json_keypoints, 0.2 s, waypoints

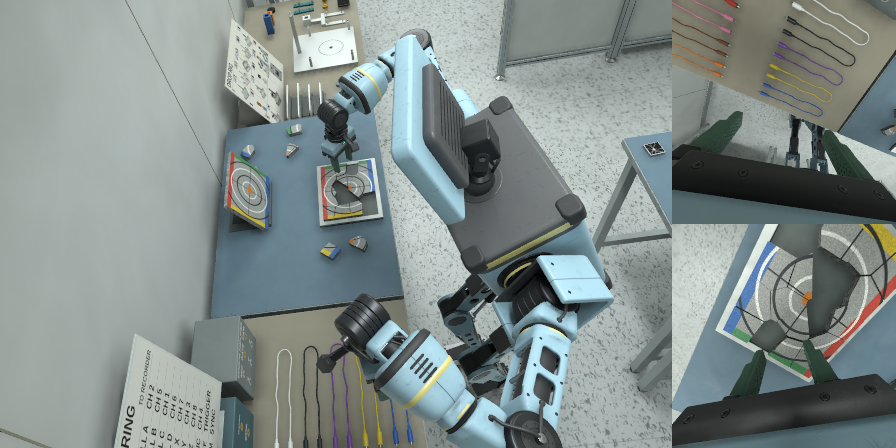R 314 -493 928, 0 0 -100, 81 59 0, 52. L 419 272 1172, -1 0 -100, 0 -100 0, 110. Base. Camera 439 640 2158, -3 -59 -80, -96 25 -15
{"right": {"points": [314.8, -493.1, 1048.4, 285.3, -514.5, 928.5, 343.6, -471.8, 928.3]}, "left": {"points": [419.7, 272.3, 1291.8, 418.8, 207.0, 1172.0, 418.8, 337.0, 1171.7]}, "base": [0.0, 0.0, 0.000]}

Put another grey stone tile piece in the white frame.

{"right": {"points": [314.3, -493.9, 1048.2, 284.9, -515.2, 928.2, 343.2, -472.5, 928.1]}, "left": {"points": [419.1, 271.2, 1292.3, 418.3, 206.1, 1172.3, 418.3, 336.1, 1172.2]}, "base": [-14.7, -23.7, 0.029]}
